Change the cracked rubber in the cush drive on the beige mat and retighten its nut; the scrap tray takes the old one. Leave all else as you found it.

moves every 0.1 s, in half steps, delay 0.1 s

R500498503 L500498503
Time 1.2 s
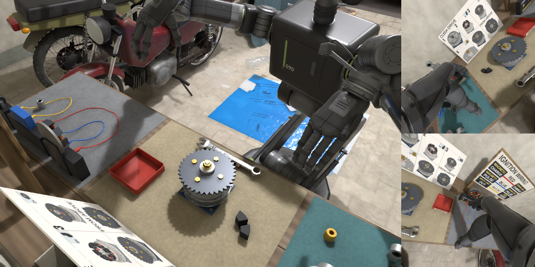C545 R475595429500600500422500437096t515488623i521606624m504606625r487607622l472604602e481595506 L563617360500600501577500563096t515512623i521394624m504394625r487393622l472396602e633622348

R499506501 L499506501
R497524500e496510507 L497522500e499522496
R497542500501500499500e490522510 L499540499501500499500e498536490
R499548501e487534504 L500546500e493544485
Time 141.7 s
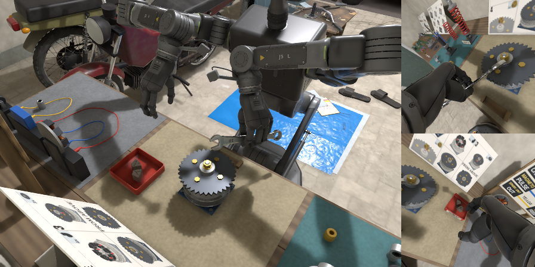C545 R473632414500600500440500420058t515510624i524583625m506584625r490540566l479539559e444599499 L530647393490599495470501595000t515461623i521447625m504446624r488443621l472447609e597576389

L488494514501540497500t500497499m500502499r499499500
L489496513501540497500i499501500
L489498513501540497500t500498500m500501500
L487502513501540497500e513506495
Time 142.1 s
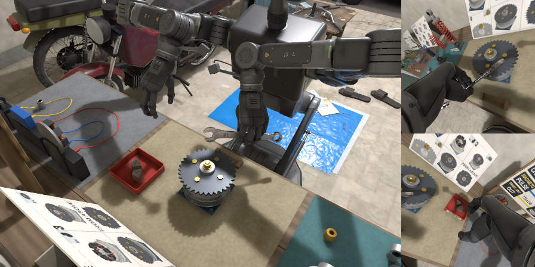C545 R473632414500600500440500420058t515510624i524583625m506584625r490540566l479539559e444599499 L528647396491600498496501600000t515461623i521446625m504446624r487442621l473448609e599577387

L486502515498540497500
L488502514498540497500t500498500l500501500
L488502514499540498500t500499500i500501500m500501500
L488504512501540497500r500499500
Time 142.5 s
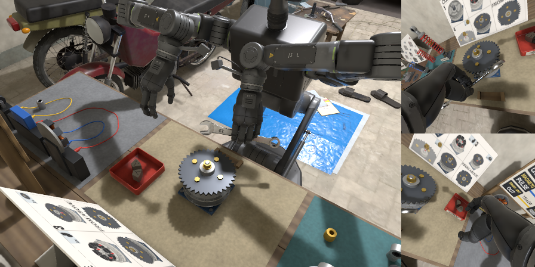C545 R473632414500600500440500420058t515510624i524583625m506584625r490540566l479539559e444599499 L525648399493600500523502597002t515462624i521446625m504445625r487442621l473449609e602578386

L487504513501540497500t500500499m500500501
L487506513500540496500
L486506515498540497500
L488510514499538498500t500499500r500499500e508514490
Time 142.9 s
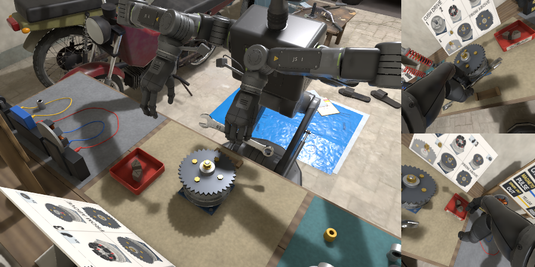C545 R473632414500600500440500420058t515510624i524583625m506584625r490540566l479539559e444599499 L523649401496600501548501588003t515463624i521446626m504445626r487441621l473449609e604582384

L488516514499538498500t500499500i500501500m500501499e510516489
L493528511501532497500e504520488
L496544509501522497500
L499556505500512500500t500499500i500498499m500498500r500503501l500495500
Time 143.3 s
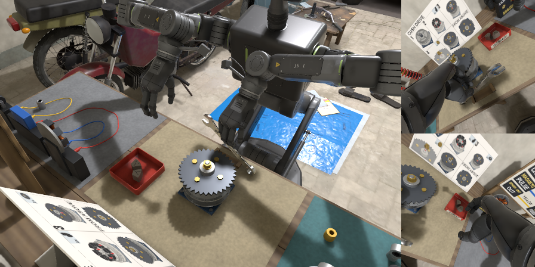C545 R473632414500600500440500420058t515510624i524583625m506584625r490540566l479539559e444599499 L521655404498600501566500575002t515463624i521447626m504445625r487440621l473449609e604585382

L499564503
L503482501500498500500i500497500l500495500
R501496502 Ll500496500
hold
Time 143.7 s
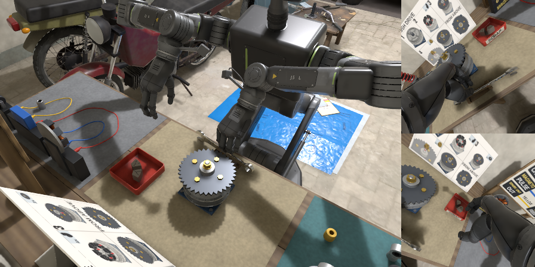C545 R473632413500600500440500420058t515510624i524583625m506584625r490540566l479539559e444599498 L521656403498600501566501575004t515463624i521444625m504443625r487443622l473443609e604586381

hold
hold
L495512508502504503500t500504500i500496500m500496500r500496500l500495500e495504499
R503498501 L490524518506508506500t500510500i500490500m500490500r500492499l499490500
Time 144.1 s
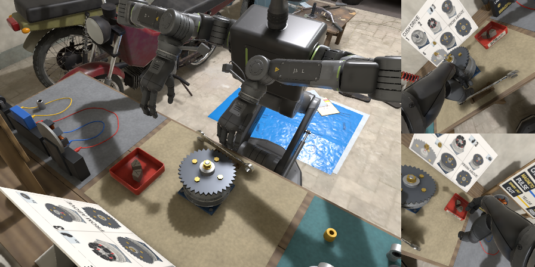C545 R473632414500600500440500420058t515510624i524583625m506584625r490540566l479539559e444599499 L521656404498600502567500574006t515463624i521443625m504442625r487442622l473440609e604587381

L483532526508510509500t500512500i500488500m500488500r501492499l499489500
L482532525508510509500r500491500l500492500
L488534519507508508500
L496536512
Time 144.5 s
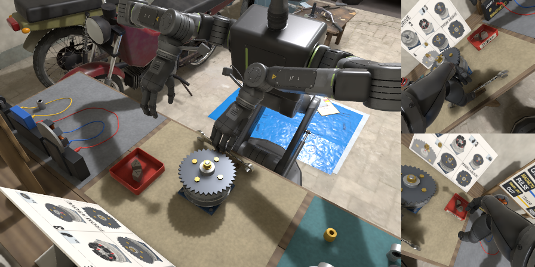C545 R473632414500600500440500420058t515510624i524583625m506584625r490540566l479539559e444599499 L517663408493599507572500570029t515475624i521431625m504431625r487431622l472429609e601592379

L501534506501502502500
L504530502
L503526501e492514495
L502522499e493510497
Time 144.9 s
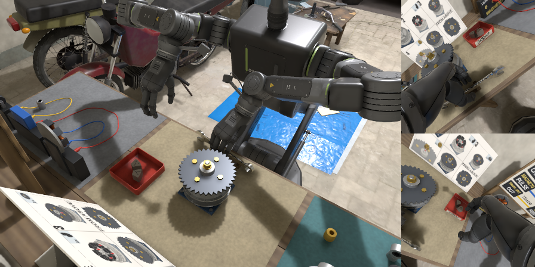C545 R473632414500600500440500420058t515510624i524583625m506584625r490540566l479539559e444599498 L517670409492599508572500569030t515475624i521431625m504431625r487430622l472429609e600596377

L502512499
hold
L501498502
hold
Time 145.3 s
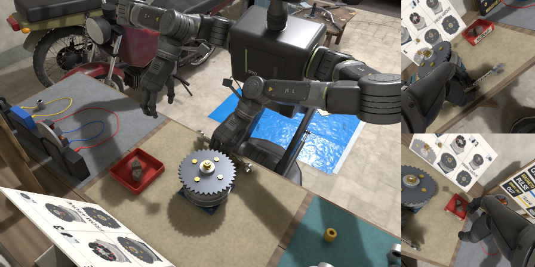C545 R473632414500600500440500420058t515510624i524583625m506584625r490540566l479539559e444600498 L517671409492599508572500569030t515475624i521431625m504431625r487430622l472429609e599596377

hold
hold
hold
L502498499
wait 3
L501496502t500495500i500505500m500505500r500505500l500505500
L502494503
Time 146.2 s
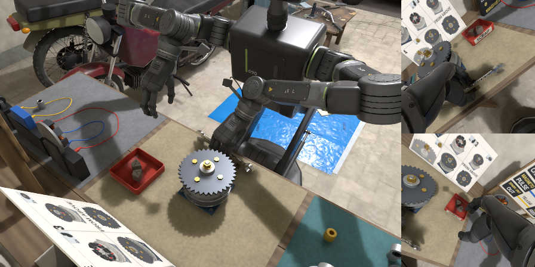C545 R473632414500600500440500420058t515510624i524583625m506584625r490540566l479539559e444600498 L517672409492599508572500569030t515475624i521431625m504431625r487431622l472429609e599596377

Li500505500m500505500r500505500l500505500
Lt500496500i500505500m500505500r500505500l500505500
L501496502i500505500m500505500r500505500l500505500
Lt500497500i500505500m500505500r500505500l500505500
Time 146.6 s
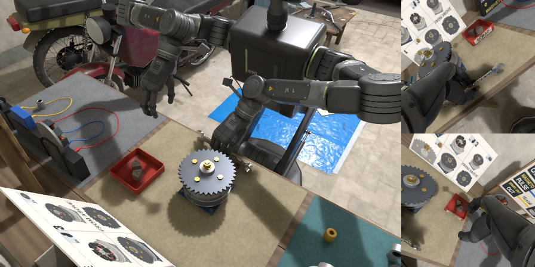C545 R473632414500600500440500420058t515510624i524583625m506584625r490540566l479539559e444600498 L517671409492599508572500569017t515469624i521438625m504438625r487438622l472436609e599596377

Lt500496500i500505500m500505500r500505500l500505500
Lt500496500i500505500m500505500r500505500l500505500
Lt500496500i500506500m500505500r500506500l501505500
Lt500496500i500506500m500505500r500506500l501505500
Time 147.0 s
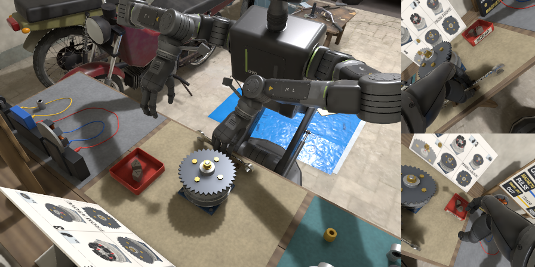C545 R473632414500600500440500420058t515510624i524583625m506584625r490540566l479539559e444600498 L517671409492599508572500569006t515465624i521444626m504444625r487444622l472443609e599596377

Lt500499500i500502500m500503500l500504500
Lt501494498i500503498m500501499r500504500l500504500
L501494502t501488496i500505497m500501498r501502499
L503490501498498504500t501484494i500507497m500502498r501503499
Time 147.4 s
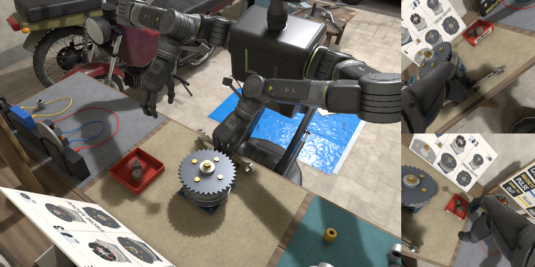C545 R473632414500600500440500420058t515510624i524583625m506584625r490540566l479539559e444600498 L517671409492599508572500569003t515464624i521446626m504447625r487449622l472448609e599596377

L504488500491496508500t501486495
L510492497487494513500i499510497m500503499l500501500
L510498494481494516500
L511500491480492517500i499510496
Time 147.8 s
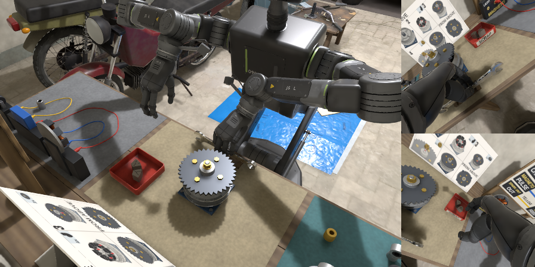C545 R473632414500600500440500420058t515510624i524583625m506584625r490540566l479539559e444600498 L518670408486599501570509571001t516462624i521446626m504447625r488449622l472449609e599596377

L511498491480492517500
L514498492480492517500
L513498495480492517500e484508500
L511500496480494517500
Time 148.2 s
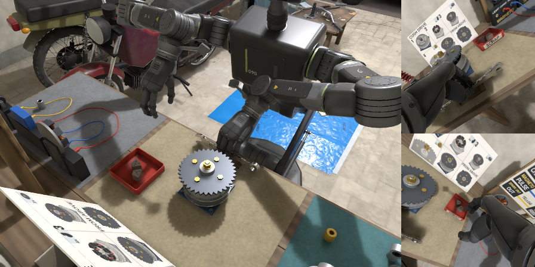C545 R473632414500600500440500420058t515510624i524583625m506584625r490540566l479539559e444600498 L519670405476596487564526572001t516463624i521446626m504447625r488449622l472450609e597599376

L509500495482494513500
L507502496489496509500
L504504500494498506500
L504506500497498502500
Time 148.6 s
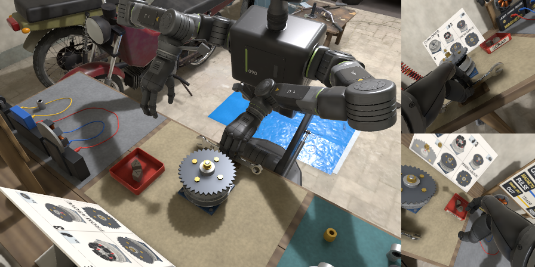C545 R473632414500600500440500420058t515510624i524583625m506584625r490540566l479539559e444599498 L520670404468592477559538571001t516463624i521446626m504447625r488449622l472450609e594601376

L503504501
hold
hold
Lt500493498i499505498m500501499
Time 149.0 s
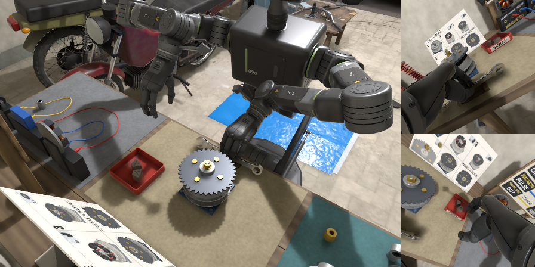C545 R473632414500600500440500420058t515510624i524583625m506584625r490540566l479539559e444599498 L520671404468592475559539571001t516463624i521446626m504447625r488449622l472450609e593602376

Lt501500500i500500501m500501500r500501500
Lt500501500i500499500m500499500r500499500l500499500
L503502501t500502500i500499499m500498500r500498500l500498500
Lt500502500i500497499m500497500r500497500l500497500
Lt500502500m500497500r500497500l500496500
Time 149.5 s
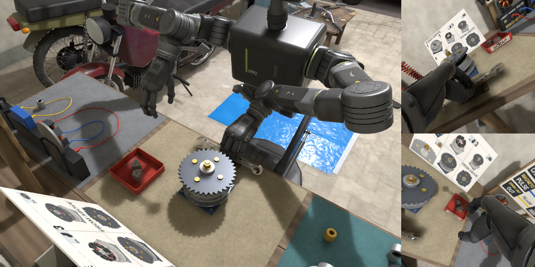C545 R473632414500600500440500420058t515510624i524583625m506584625r490540566l479539559e444600498 L521671404468592475559539571006t516465624i521445626m504446625r488448622l472448609e593602376

Lt499509500i500490500m500490500r500489500l499489500
Lt499516500i500486500m500485501r500486500l500484500
Lt499520499i500485500m500484501r500483500l500481500
Lt499516498m500490500r500489499
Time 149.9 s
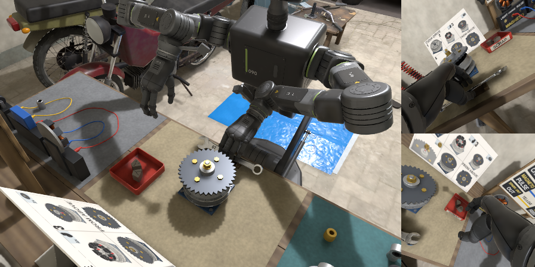C545 R473632414500600500440500420058t515510624i524583625m506584625r490540566l479539559e444599498 L521672404468592475558539571031t515478625i521432626m504433625r487435622l472434609e593602376

Lr500493499l501492500
Lt500497501
Lt500492501r500498500
hold
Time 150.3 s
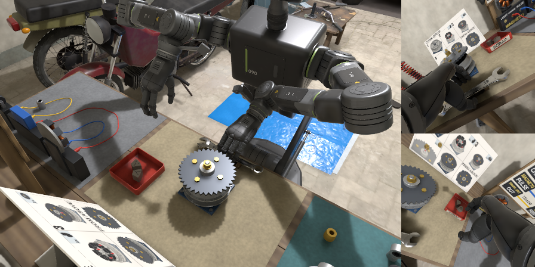C545 R473632414500600500440500420058t515510624i524583625m506584625r490540566l479539559e444599498 L521671404468592475558539571047t515487624i521426626m504426625r487426621l473423610e593602376

hold
hold
L500496500503500498500
L500496500511500491500
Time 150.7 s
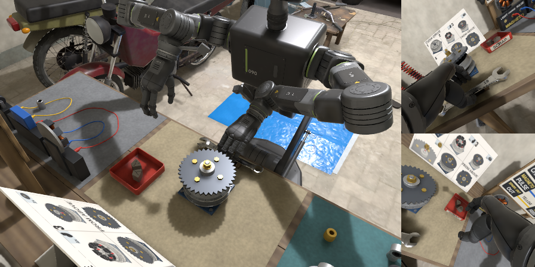C545 R473632414500600500440500420058t515510624i524583625m506584625r490540566l479539559e444599498 L521672404469592476559539571042t515482624i521426626m504426625r487425621l473423610e593602376

L499496498521500485500e531480500
L500496500527500479500e535474500
Re500502500 L500494500531500477500e536476502
L500494500531500477500e532480502
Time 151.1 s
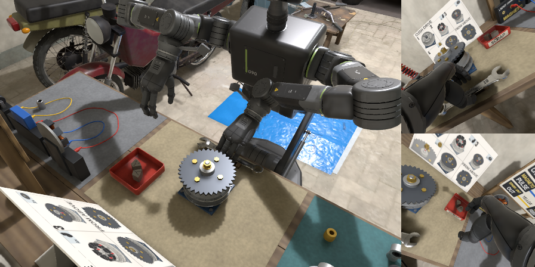C545 R473632414500600500440500420058t515510624i524583625m506584625r490540566l479539559e444599498 L521671404481598491562519576041t515481624i521426626m504426625r487425621l473423610e599598376

L500498500526500482500e523490500
L500496500521500488500e514496501
L501496502512500493500e507498500
Le503498501
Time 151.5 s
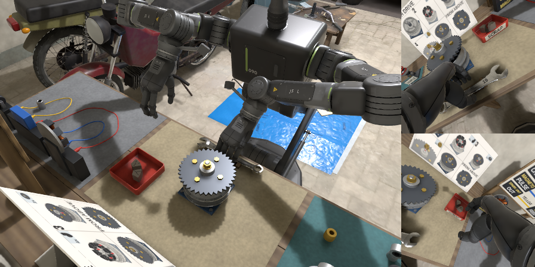C545 R473631414500600500440500420058t515510624i524583625m506584625r490540566l479539559e444598499 L521671405490599506563501578041t515481624i521425626m504426625r487425621l473423610e602596377

hold
hold
L500498500500500500500
L501498502t500498500i500504500m500503500r500503500l500501500
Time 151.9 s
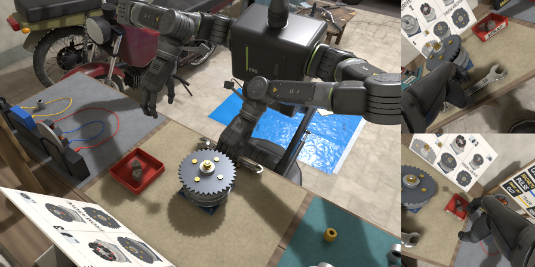C545 R473632414500600500440500420058t515510624i524583625m506584625r490540566l479539559e444599499 L521671405491599507563501578041t515481624i521425626m504426625r487425621l473423610e602596377

L502502503500498500500t500496500m500504500r500504500l500503500
L504508502498496501500
L505512501498494501500t500498500i500502500m500501500l500503500
L505512501498494501500t501494499i499504499m500501499
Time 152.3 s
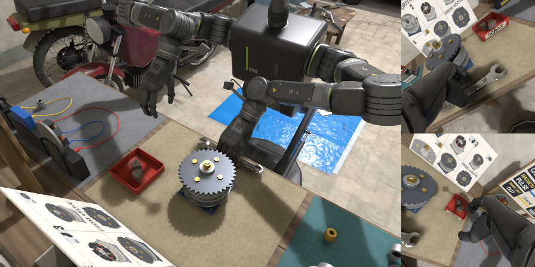C545 R473632414500600500440500420058t515510624i524583625m506584625r490540566l479539559e444599499 L521672405490599506561501579034t515478624i521430626m504429625r487429621l473426610e601597376

L504506502t500501500i500501500m500501500
Lt500496500i500502500m500502500
Lt500501501i500498500m500500501
hold
Lm500499500
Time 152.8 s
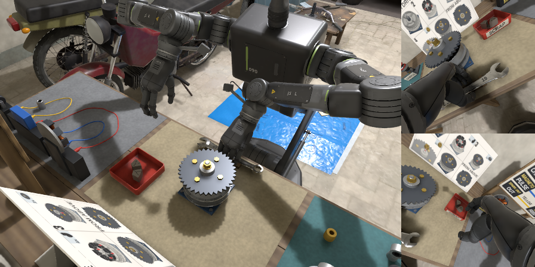C545 R473632414500600500440500420058t515510624i524583625m506584625r490540566l479539559e444599499 L522674405490599505560502580031t515476624i521430625m504430625r487429621l473427610e600598376

L503500501t500495500i500504500m500505500r500505500l500504500
Li500504500
L503502501t500495500i500504500m500505500r500505500l500505500
Lt500496500i500504500m500505500r500505500l500505500
Lt500501500i500504500m500505500r500505500l500505500
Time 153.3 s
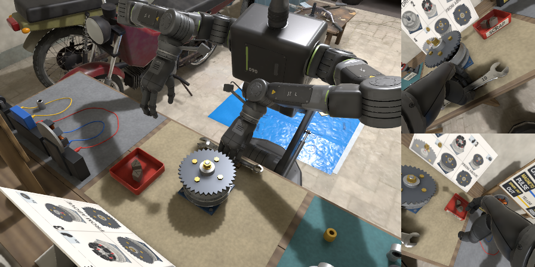C545 R473632414500600500440500420058t515510624i524583625m506584625r490540566l479539559e444599499 L522674405490599505560502580022t515472625i521434625m504436625r487435621l473432610e600598376

Li500504500m500505500r500505500l500506500
Li500504500m500503500r500505500l500506500
Li500505500m500499500r500504500
Li500505500m500499500
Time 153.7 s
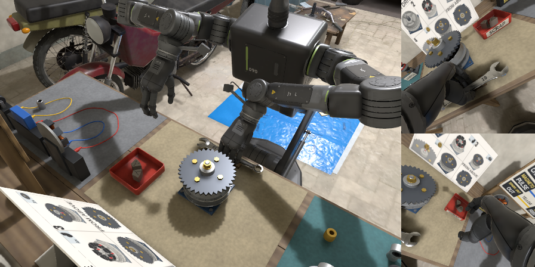C545 R473632414500600500440500420058t515510624i524583625m506584625r490540566l479539559e444599499 L522674405490599505560502580019t515473625i521439625m504440625r487441622l472440610e600598376

Lt500495499i500501499m500502499r500504500l500503500
Lt500490498i500502499m500503499r500503500
Lt501485496i500504498m500504499r500502499
Lr501503499
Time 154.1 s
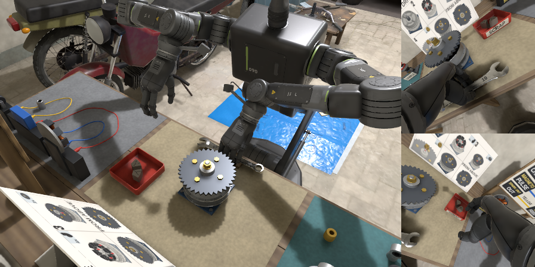C545 R473632414500600500440500420058t515510624i524583625m506584625r490540566l479539559e444599499 L522674405490599505560502580016t515472624i521440625m504441625r487443622l472443610e600598376

Li500507498m500503499
Lt500489497
Lm500504499
L502494503r500503499
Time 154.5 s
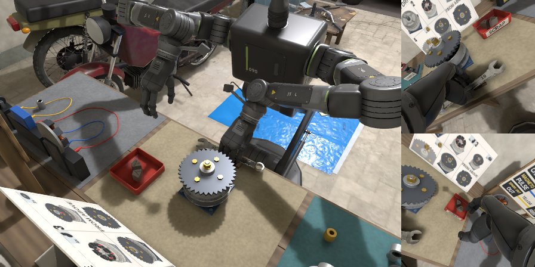C545 R473632414500600500440500420058t515510624i524583625m506584625r490540566l479539559e444599499 L522674405490599505560502580009t516466623i521442625m504443624r488445622l472443610e600598376

L502488503t500496500i499505498l500501500
L501482502i499505498r500502499l500502500
L500480500m500501500r500501500
L500478500t500496499i500505499m500502500r500501500l500502500
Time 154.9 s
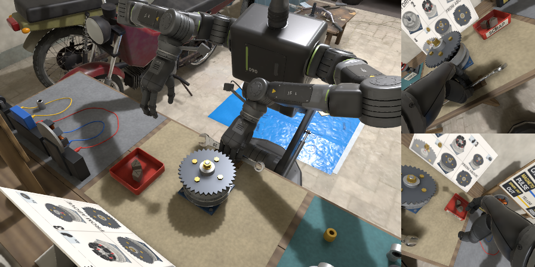C545 R473632414500600500440500420058t515510624i524583625m506584625r490540566l479539559e444599499 L522672405490599505560502580002t515462623i521446624m504445624r488446621l472445610e601597376

L502476499
L503482501t500495499m500502500l500502500
Li500504499r500501499
Lm500502500l500502500
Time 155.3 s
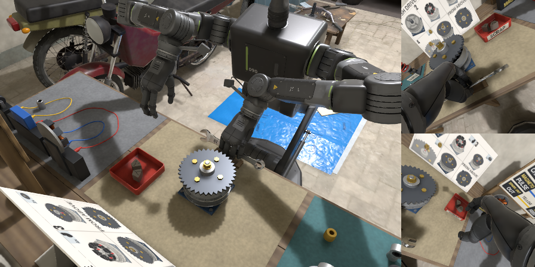C545 R473632414500600500440500420058t515510624i524583625m506584625r490540566l479539559e444599499 L522669405490599505560502580000t515461623i521447624m504447624r488447621l472447610e602595377

Lt500495498i499506498
Lt500495499m500502500l500502499
L500500500t500497500i500502500r500499500
L497506495t500498500e496502500
